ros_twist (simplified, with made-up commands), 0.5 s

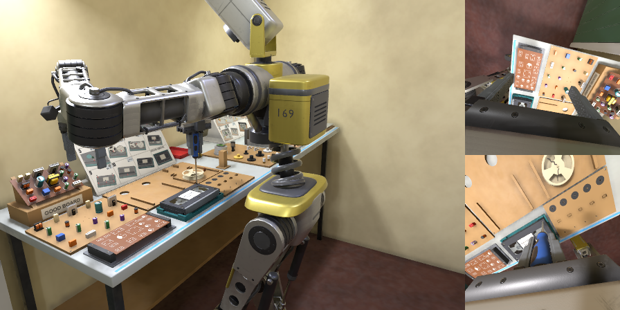R 315 -22 963, 2 0 -100, -31 -95 0, 25. L 334 383 1043, 0 0 -100, 100 -1 0, 110. Base. Camera -421 881 1304, 52 -80 -30, -84 -54 -2

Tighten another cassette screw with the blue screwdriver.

right_twist: {linear: {x: 0.003, y: 0.001, z: 0.015}, angular: {x: -0.01, y: -0.02, z: 0.77}}
right_gripper: {position: 0.015}
left_twist: {linear: {x: 0.000, y: 0.000, z: 0.000}, angular: {x: 0.00, y: 0.00, z: 0.00}}
left_gripper: {position: 0.110}
cmd_vel: {linear: {x: 0.000, y: 0.000}, angular: {z: 0.000}}
